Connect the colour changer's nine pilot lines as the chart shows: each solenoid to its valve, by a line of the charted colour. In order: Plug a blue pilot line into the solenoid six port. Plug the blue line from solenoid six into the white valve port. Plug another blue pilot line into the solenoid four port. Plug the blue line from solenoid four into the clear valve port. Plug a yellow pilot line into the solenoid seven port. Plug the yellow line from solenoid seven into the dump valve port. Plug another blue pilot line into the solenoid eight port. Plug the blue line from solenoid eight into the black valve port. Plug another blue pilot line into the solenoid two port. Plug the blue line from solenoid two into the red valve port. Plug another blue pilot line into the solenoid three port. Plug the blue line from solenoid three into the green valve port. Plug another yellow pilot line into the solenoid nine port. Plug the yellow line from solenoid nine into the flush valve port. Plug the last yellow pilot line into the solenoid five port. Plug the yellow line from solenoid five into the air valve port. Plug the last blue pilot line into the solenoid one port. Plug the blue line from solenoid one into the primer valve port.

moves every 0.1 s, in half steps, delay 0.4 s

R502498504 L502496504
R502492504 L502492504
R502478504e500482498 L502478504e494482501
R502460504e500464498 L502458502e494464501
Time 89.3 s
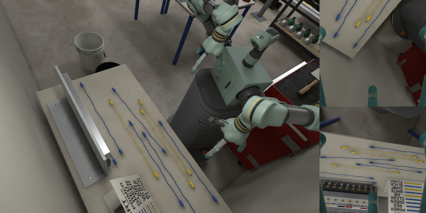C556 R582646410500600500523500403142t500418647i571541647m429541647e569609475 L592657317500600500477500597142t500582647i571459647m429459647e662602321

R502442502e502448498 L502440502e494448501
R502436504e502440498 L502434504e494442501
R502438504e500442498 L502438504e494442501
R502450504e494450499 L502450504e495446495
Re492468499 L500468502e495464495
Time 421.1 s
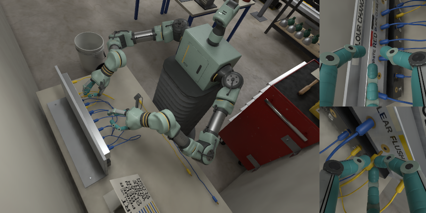C556 R447706391444574462421467551010t500487646i510506645m488509647e476687478 L485681348418550527547532583027t500522646i519490647m482489647e589693320

R496498500
hold
R498496500
hold
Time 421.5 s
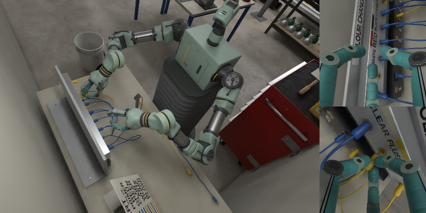C556 R446706390444574462421467551010t500487646i510506645m488509647e476687477 L485681348418550527547532583027t500522646i519490647m482489647e589693320

hold
Rm502498499
R502498502t500498502i501501502m498501502
Rt500500501i499499500m501499500
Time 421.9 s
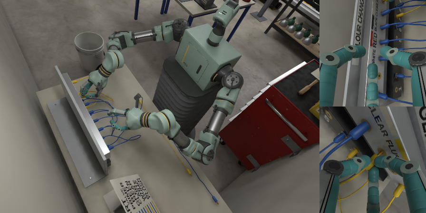C556 R445706389444574462421467551008t500488646i510506645m489507646e476687477 L485681348418550527547532583027t500522646i519490647m482489647e589693320

Rt500502499i497498498m503498498
Rt500499500i501500500m499501500
Ri502501501
Rm497502502
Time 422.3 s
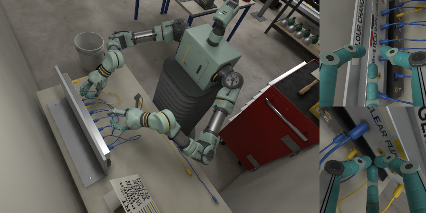C556 R445706389444574462421467551007t500488646i510506646m490506646e476687477 L485681348418550527547532583027t500522646i519490647m482489646e589693320

hold
hold
hold
hold
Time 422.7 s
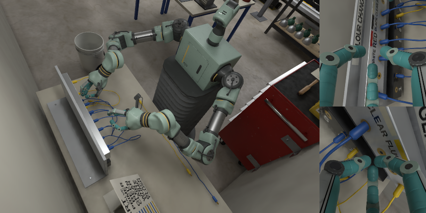C556 R445706389444574462421467551008t500488646i510506646m490506646e476687477 L485681348418550527547532583027t500522646i519490647m482489647e589693320

R513482508t500493500i507504500m493504500
R524464515t500492500
R539436525500498500500
R549418534500496500500i503502501
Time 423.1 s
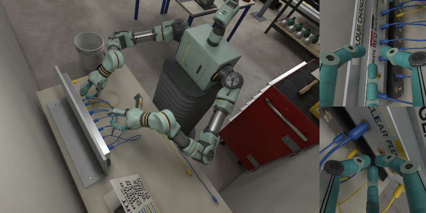C556 R445706389444574462421467551009t500487646i511506646m489506646e476688477 L485681348418550527547532583027t500522646i519490647m482489647e589693320

R552422546498482502500
R551444552497470504500
R543488555497458506500
R539522554495452507500
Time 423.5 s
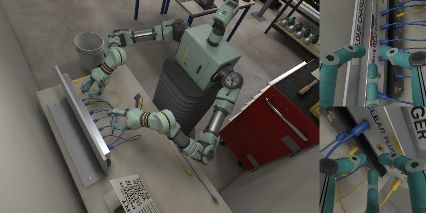C556 R449701392445574462421467551024t500480646i517510646m483510646e475685478 L485681348418550527547532583027t500522646i519490647m482489647e589693320

R536548550493450507500e529574601
R538554548493448505500e537576604
R542554547491448505500
R544552549491450505500
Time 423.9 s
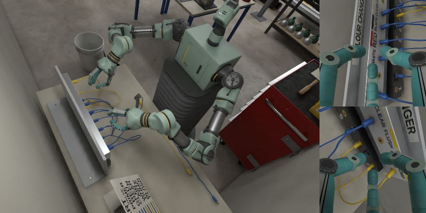C556 R456693399450572452414465538025t500479646i518511647m482510646e474681487 L485681348418550527547532583027t500522646i519490647m482489647e589693320

R549550550491450505500
R551548552491450505500
R559554555490454503500
R568564560492462503500
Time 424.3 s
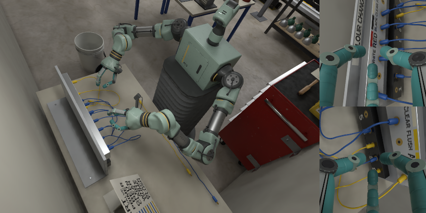C556 R462702406463569437408464515025t500479646i518511647m482510646e479691503 L485681348418550527547532583027t500522646i519490647m482489647e589693320

R578578563494474503500
R583588564
R573598555
R556600543
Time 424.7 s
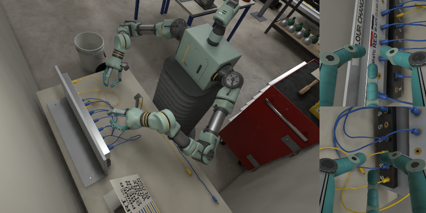C556 R471710414480564426408462492025t500479646i518511647m482510646e486697521 L485681348418550527547532583027t500522646i519490647m482489647e589693320

R536590528
R520574516
R511546507
R506524501
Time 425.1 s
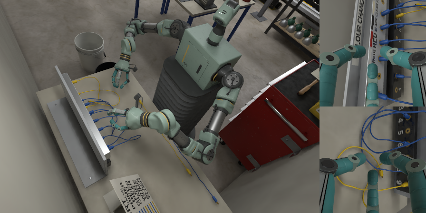C556 R483725423485563424409461485025t500479646i518511647m482510646e497700536 L485681348418550527547532583027t500522646i519490647m482489647e589693320

hold
hold
hold
hold
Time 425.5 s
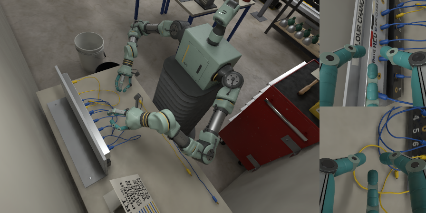C556 R486736426486563424409461485025t500479646i518511647m482510646e504705540 L485681348418550527547532583027t500522646i519490647m482489647e589693320

hold
hold
R502496498
hold
hold
R504498500
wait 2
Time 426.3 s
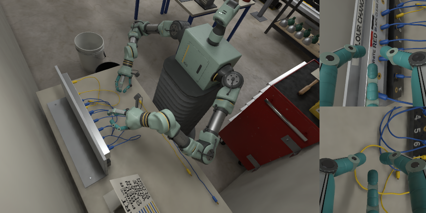C556 R486737426486563424409461485025t500479646i518511647m482510646e505706540 L485681348418550527547532583027t500522646i519490647m482489646e589693320

R500500484500506500500
R496504466500512500500
R494512448500522500500
R493518440500530500500
R492528438500536500500
R493538442500536500500
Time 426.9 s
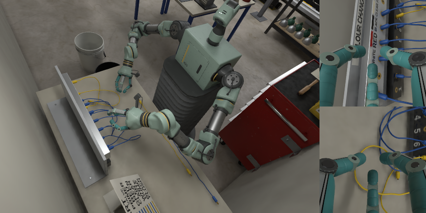C556 R486737425485563424409461485025t500479646i518511647m482510646e504706540 L485681348418550527547532583027t500522646i519490647m482489647e589693320

R494546450500528500500
R495550460
R495546474
R496538486
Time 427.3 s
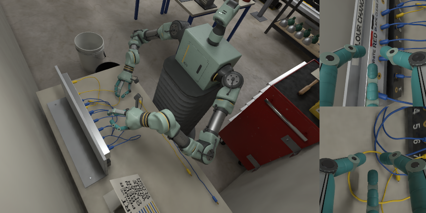C556 R485740417475563426408461498025t500479646i518511647m482510646e506718528 L485681348418550527547532583027t500522646i519490647m482489647e589693320

R497524494
hold
hold
Rt500498502
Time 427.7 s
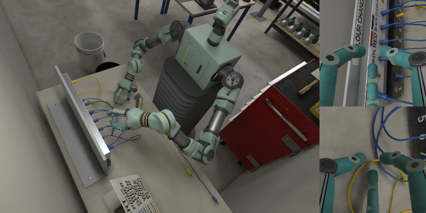C556 R483748410467563430408462509025t500479646i518511647m482510646e512728518 L485681348418550527547532583027t500522646i519490647m482489647e589693320

Rt500497502m498499501
Rt500496502
Rt500503501i495497500m503497501
R500508500
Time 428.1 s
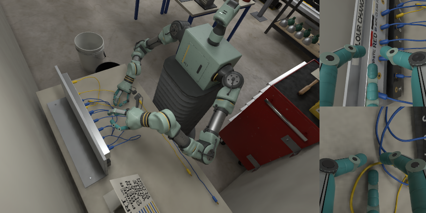C556 R483750409467563430408462509024t500481645i518511647m483511646e513729518 L485681348418550527547532583027t500522646i519490647m482489646e589693320

R500510500t500504501m504497500
Rt500504501i495497500m504496500
Rt500503501i495497500m504496500
R500504502t500503501i495497500m503496500
Rt500503501i495497500m503496500
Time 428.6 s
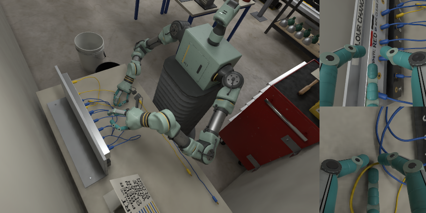C556 R483751409467563430408462509016t500486646i514508647m486509647e513729518 L485681348418550527547532583027t500522646i519490647m482489647e589693320

Rt500503501i495497500m504496500
R500498504t500504501i495497500m504496500
R505492505t500503500i494496499m505495499
R507482509502498500500t500500499i493496499m506494499
